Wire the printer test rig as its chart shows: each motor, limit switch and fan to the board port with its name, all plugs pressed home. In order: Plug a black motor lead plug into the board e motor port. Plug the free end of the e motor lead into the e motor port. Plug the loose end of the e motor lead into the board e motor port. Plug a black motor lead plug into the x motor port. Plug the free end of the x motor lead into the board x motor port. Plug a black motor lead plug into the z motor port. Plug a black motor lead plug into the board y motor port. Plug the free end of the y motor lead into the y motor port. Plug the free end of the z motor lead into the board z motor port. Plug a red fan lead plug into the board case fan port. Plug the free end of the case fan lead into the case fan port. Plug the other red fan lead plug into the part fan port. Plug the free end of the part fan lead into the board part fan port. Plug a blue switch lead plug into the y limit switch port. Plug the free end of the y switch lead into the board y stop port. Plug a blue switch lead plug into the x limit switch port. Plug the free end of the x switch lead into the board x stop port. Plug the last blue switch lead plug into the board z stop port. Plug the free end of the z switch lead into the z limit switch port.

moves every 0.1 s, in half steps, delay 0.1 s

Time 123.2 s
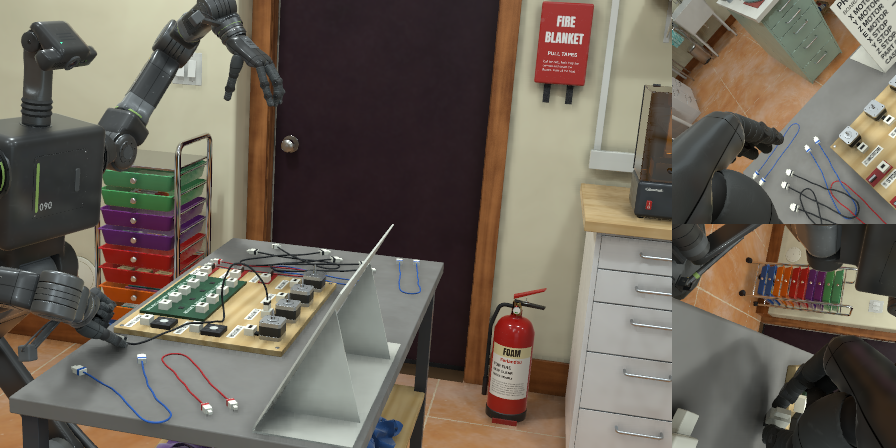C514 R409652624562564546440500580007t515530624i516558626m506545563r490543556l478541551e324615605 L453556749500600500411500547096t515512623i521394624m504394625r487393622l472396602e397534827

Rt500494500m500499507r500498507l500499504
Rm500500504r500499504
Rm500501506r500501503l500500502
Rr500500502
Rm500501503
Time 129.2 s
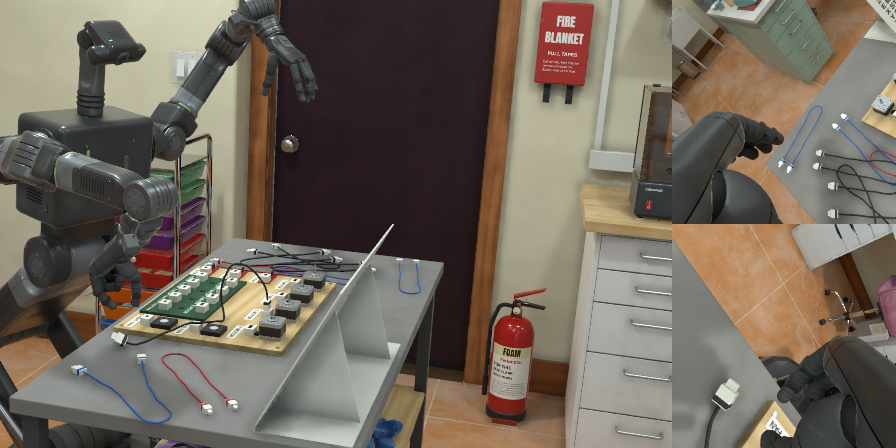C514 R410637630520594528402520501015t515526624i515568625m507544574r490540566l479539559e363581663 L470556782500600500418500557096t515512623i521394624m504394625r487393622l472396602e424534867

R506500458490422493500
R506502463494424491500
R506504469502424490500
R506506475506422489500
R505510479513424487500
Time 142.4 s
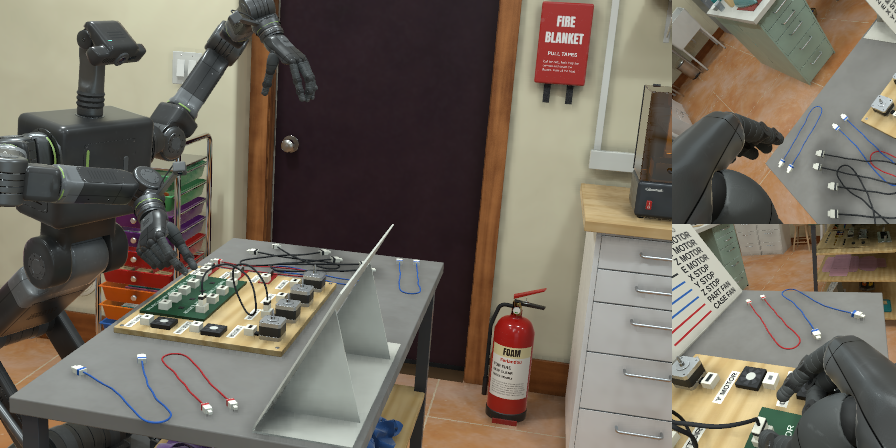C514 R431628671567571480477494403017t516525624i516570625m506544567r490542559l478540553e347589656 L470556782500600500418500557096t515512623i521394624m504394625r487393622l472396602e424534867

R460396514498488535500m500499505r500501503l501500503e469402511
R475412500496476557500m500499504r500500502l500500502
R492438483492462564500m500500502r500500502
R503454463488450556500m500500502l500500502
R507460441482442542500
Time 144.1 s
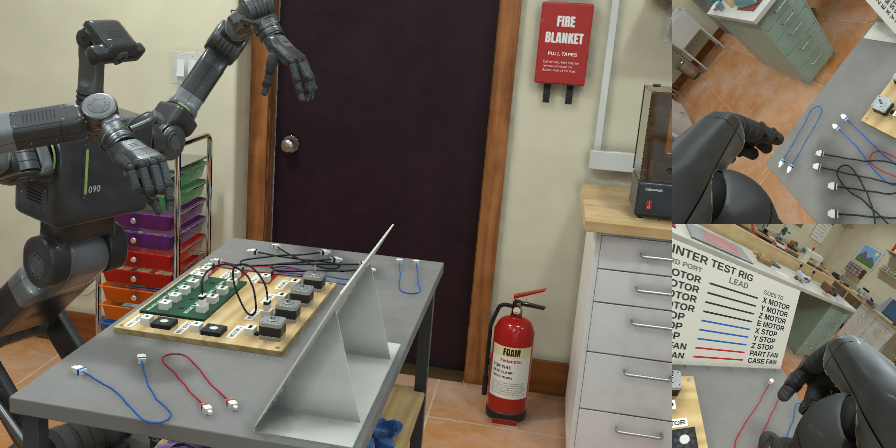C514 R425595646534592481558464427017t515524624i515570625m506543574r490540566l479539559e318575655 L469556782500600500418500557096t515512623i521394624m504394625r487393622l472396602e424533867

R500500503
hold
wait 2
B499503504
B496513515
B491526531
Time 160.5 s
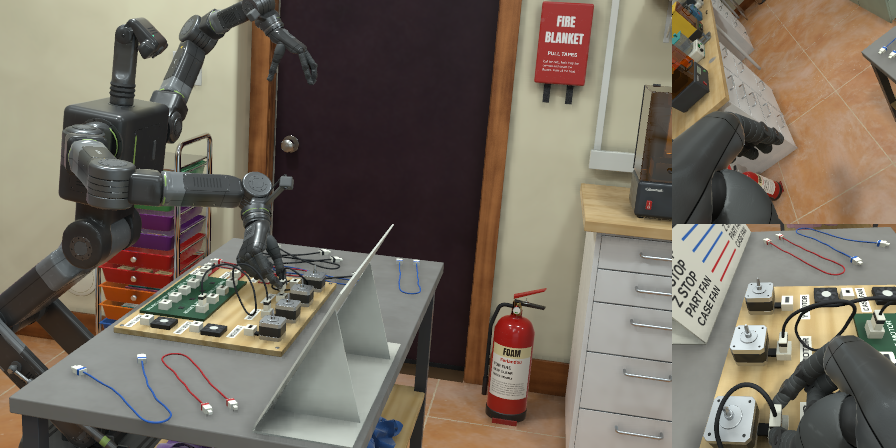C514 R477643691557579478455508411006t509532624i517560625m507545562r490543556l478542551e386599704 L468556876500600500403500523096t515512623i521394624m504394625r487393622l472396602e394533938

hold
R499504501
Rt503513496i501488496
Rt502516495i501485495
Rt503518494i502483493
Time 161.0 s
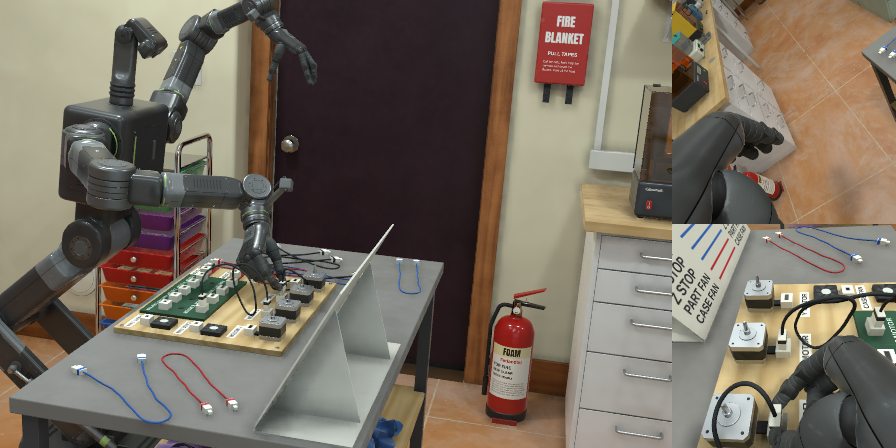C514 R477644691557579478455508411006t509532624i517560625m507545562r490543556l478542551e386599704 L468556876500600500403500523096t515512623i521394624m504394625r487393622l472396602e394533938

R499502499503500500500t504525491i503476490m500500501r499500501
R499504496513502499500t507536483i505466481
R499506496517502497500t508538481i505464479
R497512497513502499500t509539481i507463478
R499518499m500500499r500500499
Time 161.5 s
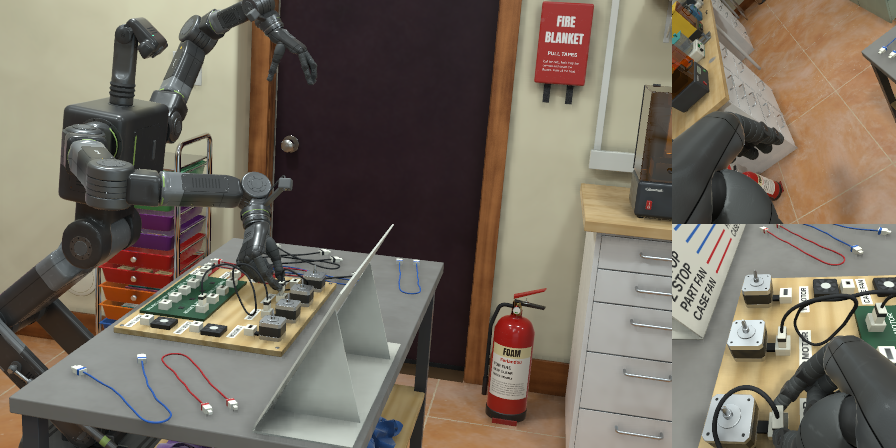C514 R477644691558580482454514412003t506533623i517558625m507545563r490543556l478542551e386599704 L468556876500600500403500523096t515512623i521394624m504394625r487393622l472396602e394533938

R499522499i505465479
R499526499
R499526499
Rt513538481i505466480
R501520499
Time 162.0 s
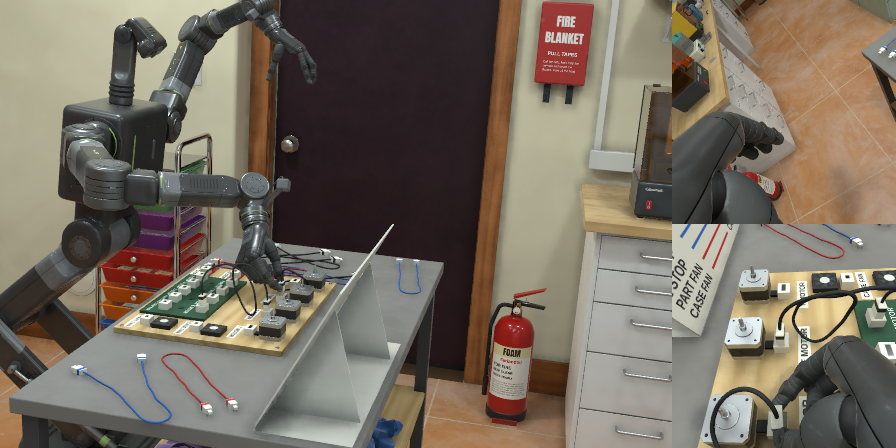C514 R477645691559579483454516413003t506533623i518557624m507545562r490543556l478542551e385600704 L467556877500600500403500523096t515512623i521394624m504394625r487393622l472396602e394533938

R501516499
R501512499
R503510500
hold
hold
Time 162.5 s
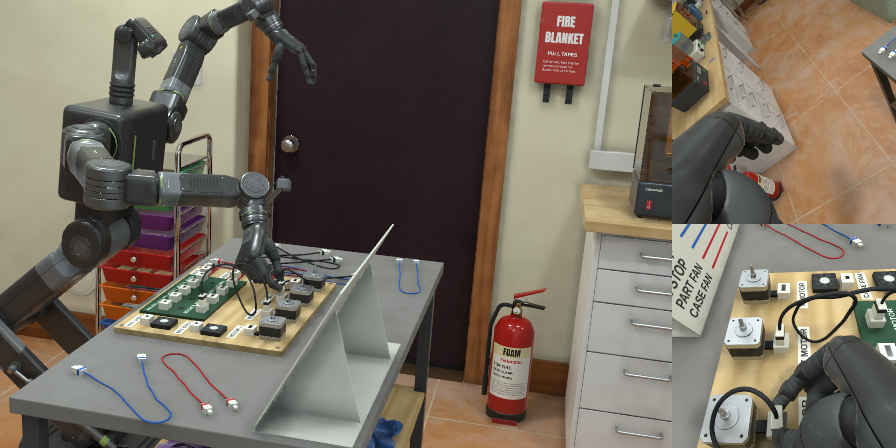C514 R477645691558580484454516413003t506533623i518557624m507545562r490543556l478542551e385600704 L467556877500600500403500523096t515512623i521394624m504394625r487393622l472396602e394533938

hold
R501508499506508509500t513537483i505468482
R503508497513514513500t512533486i504471485
R504510499511512511500t512531487i504473486
R501514499t512529489i503475488
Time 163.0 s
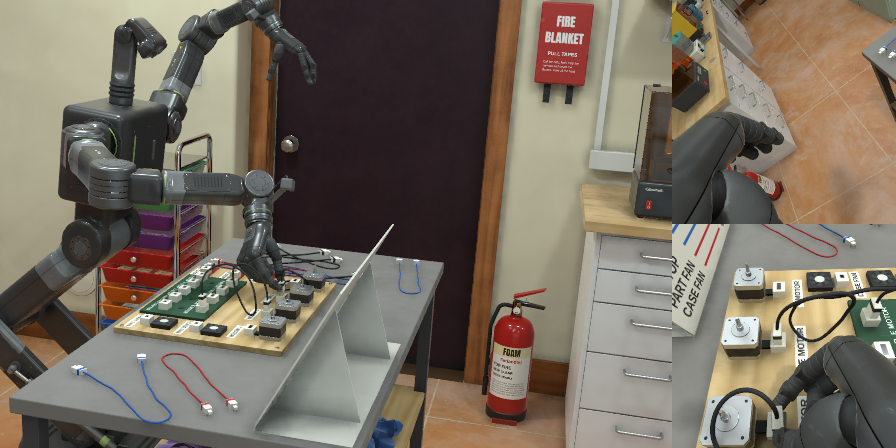C514 R477645691554582484449517416003t506533623i517557624m507545562r490543556l478542551e388599705 L467556877500600500403500523096t515512623i521394624m504394625r487393622l472396602e394533938

R501516499t512528490i503476489
R500516500t512527490i503477489
R500514500i502477490
Rt511526491i502478490
R501508499
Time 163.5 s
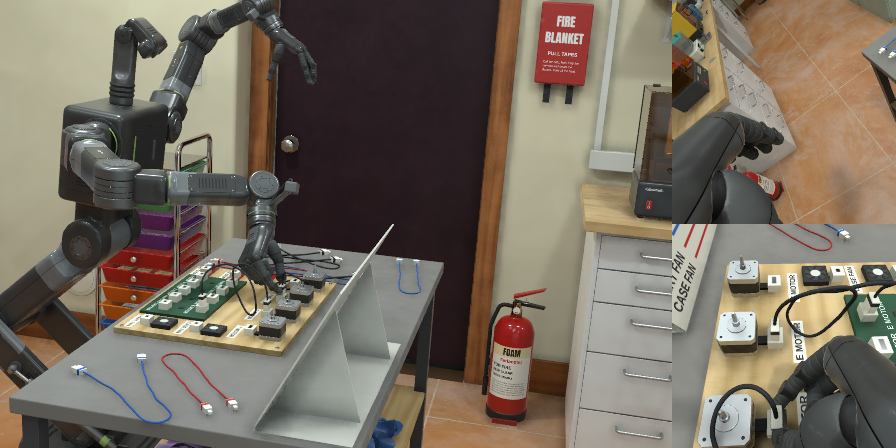C514 R477646691552584484447518417004t507532623i518558625m507545562r490543556l478542551e389599706 L467556877500600500403500523096t515512623i521394624m504394625r487393622l472396602e394533938

R501504499
R501502499t510525491
R500502497i501478490
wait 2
R500500500t505513497i501489496
R499498501t501500500i501500500
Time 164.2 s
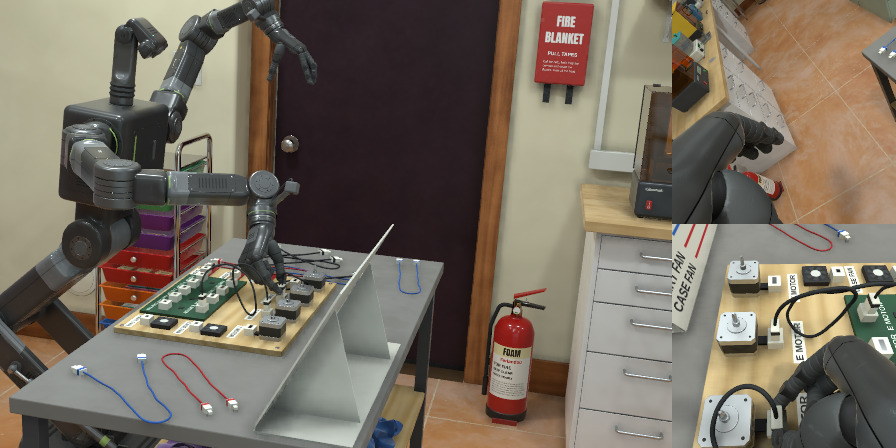C514 R477646691552584485447518417005t507532623i517558625m507545562r490543556l478542551e389599705 L468556876500600500403500523096t515512623i521394624m504394625r487393622l472396602e394533938

Rt501499500i501501500
R497494500t501499500i501502500
R493478501496496501500t501499500i500502500
R487456504490486504500t501498500i500502500
R484434510481468510500t504493500i499508500m500499504r500498504l501499503
R486422514474450517500t506494500i498507500m500498507r500499504l500499503
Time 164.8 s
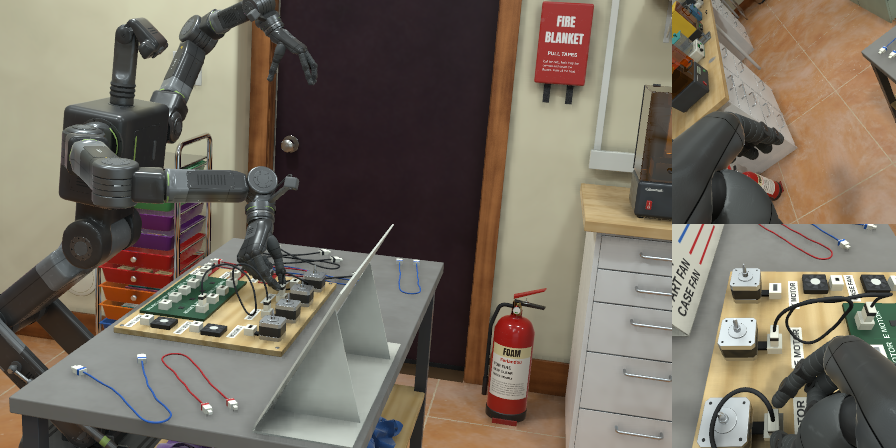C514 R476642691551584484450515415009t507529624i518561625m507545562r490543556l478542551e388598705 L468556876500600500403500523096t515512623i521394624m504394625r487393622l472396602e394533938

R491416520469440519500t506496500i497506500m500499509r500498507l501498506
R497418523469438519500i498503500m500499507r500500504l500499504
R502412528471438519500t503500500m500500505r500500504l500500503
R504408530474444517500i499501500r500500502l500500502
R502422525481456512500r500500502
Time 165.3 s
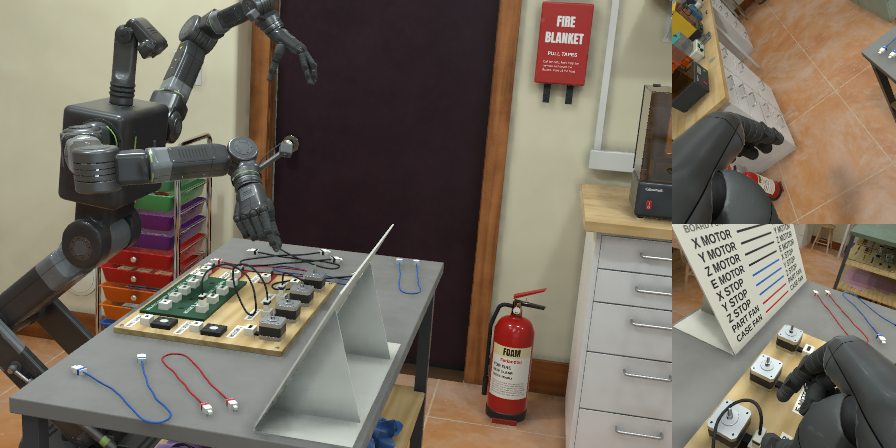C514 R474622696545588487497487401017t514524624i516569625m507543572r490541563l478540557e379590701 L468556876500600500403500523096t515512623i521394624m504394625r487393622l472396602e394533938

R500444517487468510500
R500472508r500500501l501500501
R501488504497494500500r500499501
hold
Rr500499501l500499501
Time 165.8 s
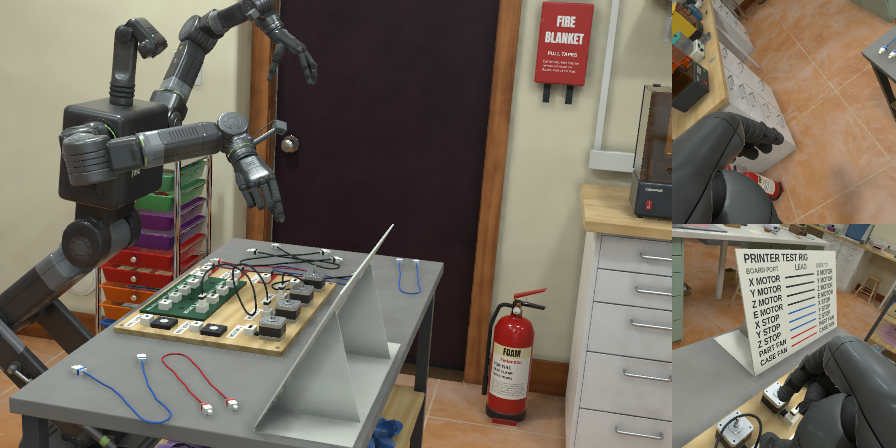C514 R475610700541590488521477405018t515524624i515569625m507543573r490541565l479540559e377586700 L468556876500600500403500523096t515512623i521394624m504394625r487393622l472396602e394533938

hold
hold
B500500501
B503497510
B507491527
B512485546
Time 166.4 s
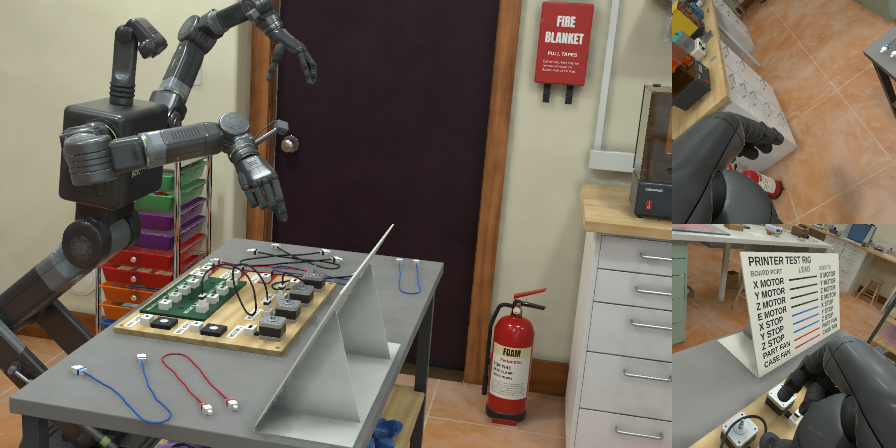C514 R477610701542590488523477405018t515524624i515569625m507543573r490540566l478539559e378586700 L467556878500600500402500521096t515512623i521394624m504394625r487393622l472396602e393533938

B516481558
B517480562
B517480560
B513484550
R497496503 B509489533
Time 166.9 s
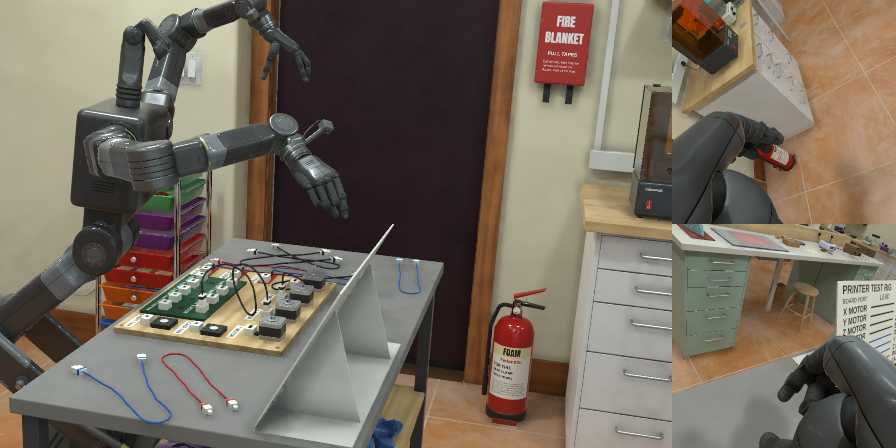C514 R509610718543590497542477412018t515524624i515569625m507543574r490540566l478539559e409586697 L463556888500600500400500501096t515512623i521394624m504394625r487393622l472396602e378533933

hold
hold
hold
hold
hold
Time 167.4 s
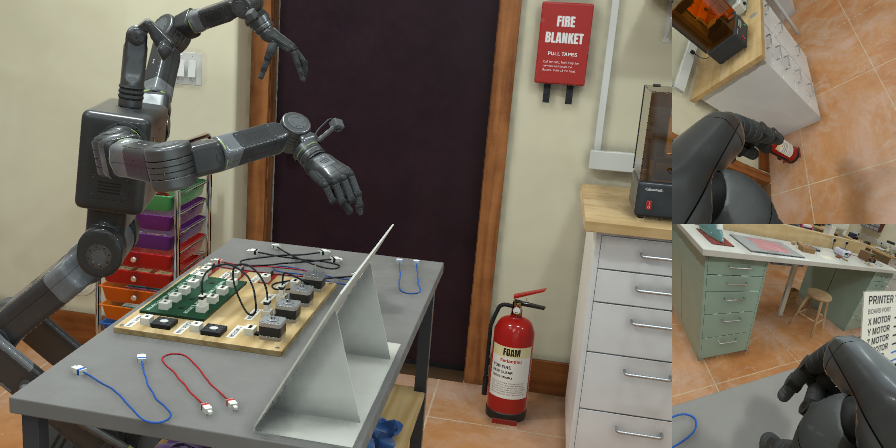C514 R514610722544590499545477414018t515524624i515569625m507543574r490540566l478539559e419586697 L461556891500600500400500496096t515512623i521394624m504394625r487393622l472396602e374533931

hold
hold
hold
hold
R497504506507510499500t500501500
R498512510516524499500t500503500i500496500
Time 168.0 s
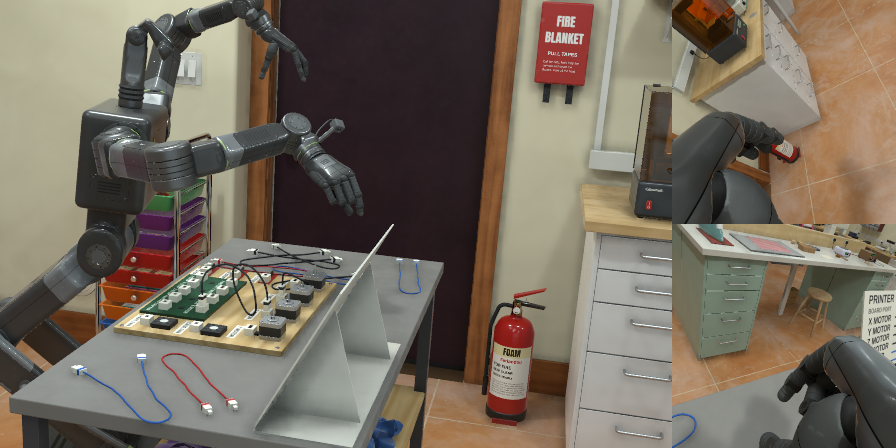C514 R514610722544590499545477414018t515524624i515569625m507543574r490540566l478539559e419586697 L461556891500600500400500497096t515512623i521394624m504394625r487393622l472396602e374533931

R498524518527540499500t500500501i500499500
R500530525538554499500t501503500i501496499
R498536530542560501500t500499500i500501500
R498536530544562502500
R498534527545562504500
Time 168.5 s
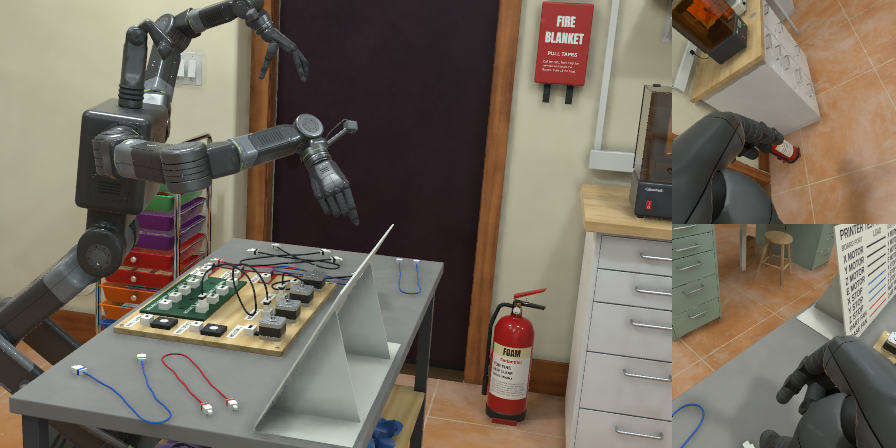C514 R514616726545589505516497401014t515526624i516566625m507543574r490540566l478539559e427588703 L461556891500600500400500497096t515512623i521394624m504394625r487393622l472396602e374533931

R498532527545562504500
R497534525545562506500i500501500e529504530
R495532524547560508500e518488522
R497526523548560509500e515486519
R497526523549560511500
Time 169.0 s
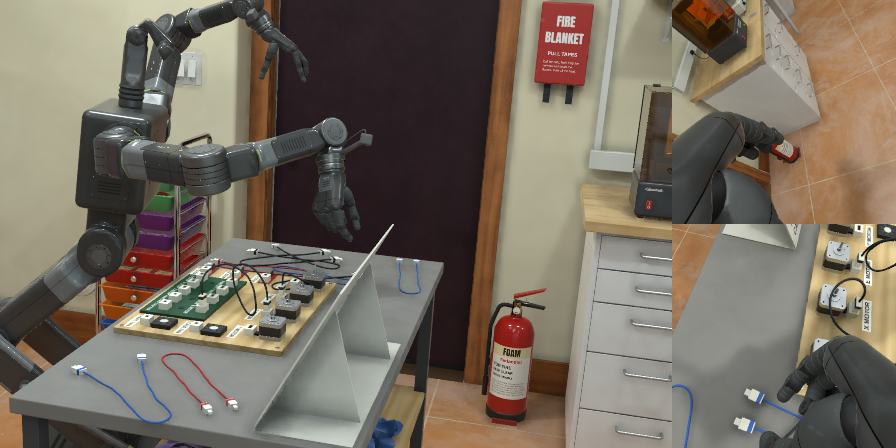C514 R514626734548587516459538417017t515524624i515569625m507543574r490540566l478539559e435590711 L461556891500600500400500497096t515512623i521394624m504394625r487393622l472396602e374533931

R497526520548560512500
R497524517546558513500
R497522514546558516500
R498520513549558516500
R498518510551558518500
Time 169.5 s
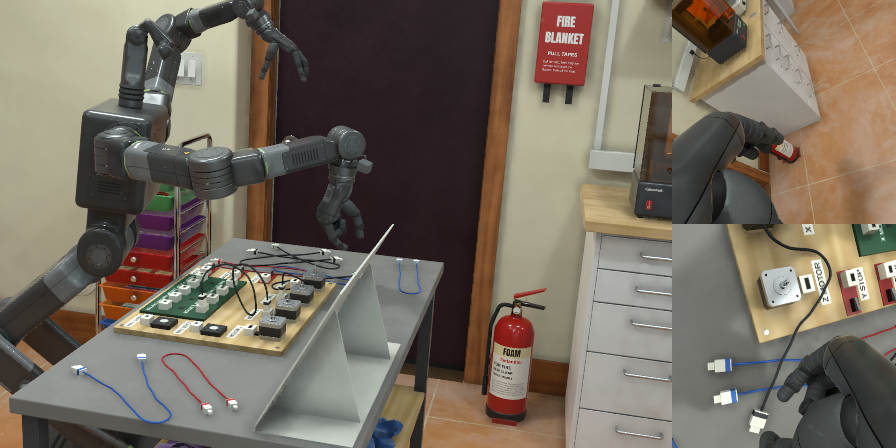C514 R514633739549583526422555470017t515524624i515569625m507543574r490540566l478539559e438593714 L461556891500600500400500497096t515512623i521394624m504394625r487393622l472396602e374533931

R498518510549556519500
R497518508548554521500
R497518508549554522500
R497520506551554523500
R499520504549554525500m499500501
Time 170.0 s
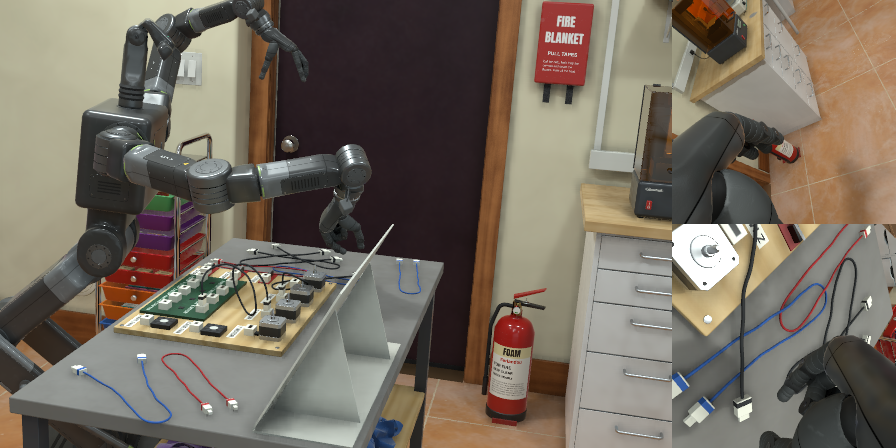C514 R514638742550579536415539535017t515524624i515569625m507543574r490540566l478539559e437600714 L461556891500600500400500497096t515512623i521394624m504394625r487393622l472396602e374533931

R497522503545548523500
R497522503536540520500
R497520500527528516500
R499512501517518509500
R499506501508508503500
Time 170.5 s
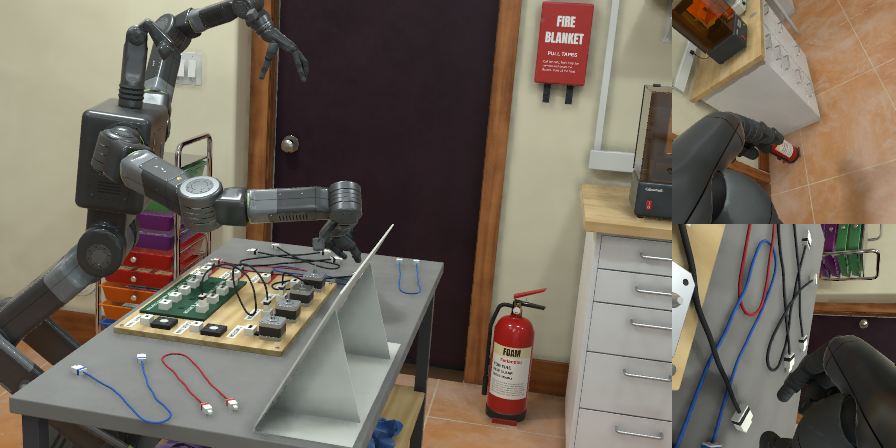C514 R514643743551574543432504573017t515524624i515569625m506543575r490540566l478539559e433609710 L461556891500600500400500497096t515512623i521394624m504394625r487393622l472396602e374533931

hold
hold
hold
R504510507500500500500
R510522510
R513536513
